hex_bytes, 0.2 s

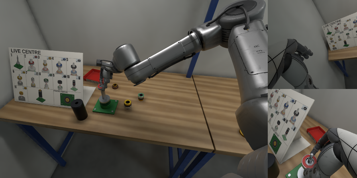R -153 399 482, -37 92 -14, -35 0 94, 23, tips 14 22 134, 16 73 135, 7 49 68, -11 47 60. L -630 56 117, 0 100 0, 34 0 -94, 104, tips 9 10 133, 25 -112 135, 7 -113 135, -11 -113 131. Base. Head -20 41. Camera 557, 0 66 75, 100 0 0

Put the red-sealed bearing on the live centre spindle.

7D280386D800800800EB4800800800800800800800800800800800800800800800800800800000800800800800800800800800800800800800800800800800800
